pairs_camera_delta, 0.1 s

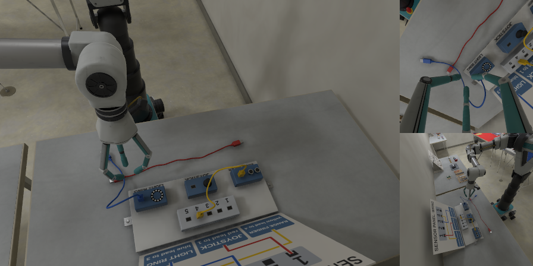R -188 96 608, -8 68 73, 47 67 -58, 30, tips 0 -21 199, 18 11 199, -18 11 199. Camera 1503, 9 -53 -84

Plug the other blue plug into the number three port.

position x=-19 y=-20 z=+9 rotation rx=+11.1 ry=-7.6 rz=+1.1 grip=-1 index index_x=+0 index_y=+0 index_z=+0 middle middle_x=+0 middle_y=+0 middle_z=+0
